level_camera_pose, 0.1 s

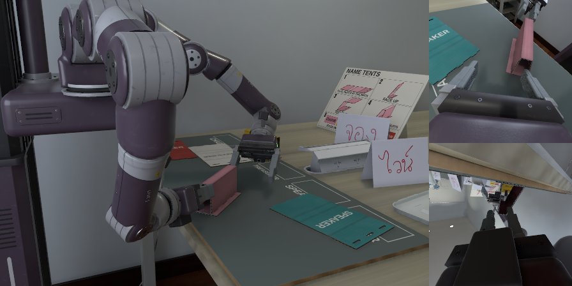R -27 325 768, 49 16 85, -84 34 42, 30. L 96 344 934, -27 54 -80, -94 3 33, 94. Base. Camera 400, 0 27 96, 100 0 0
R493581442549516585416534542030 L524586483473554420406503533094 B500500500

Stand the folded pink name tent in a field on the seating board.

R492580443552515584422548540030 L523579484474563427407502535094
